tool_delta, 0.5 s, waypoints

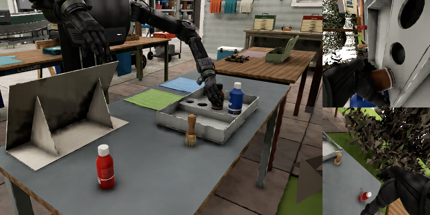R -180 120 679, 0 100 0, 82 0 -58, 81, tips 13 -10 103, 18 89 104, 3 89 105, -11 90 102, -24 88 86. L 258 380 1020, 62 68 -39, 53 0 85, 72, tips 12 3 105, 17 -81 106, 4 -81 106, -11 -81 102, -23 -79 90. Base. Camera 1260, 0 37 93, 100 0 0

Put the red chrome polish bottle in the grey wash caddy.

R500500500500500500500 L505501472500500500501t500501500i500499500m500499500r500499500l499497499 B500500500
